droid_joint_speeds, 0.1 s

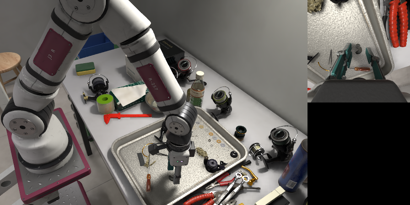R joints 28 30 -16 121 15 31 -26, 653 -279 37, 0 0 -100, -47 -88 0, 39. Torso joints 305. Camera 366 -617 722, 39 64 -66, 85 -52 0

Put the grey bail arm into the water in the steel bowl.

[0.05, 0.03, 0.06, 0.02, -0.02, -0.06, -0.12, 0.67, 0.000]
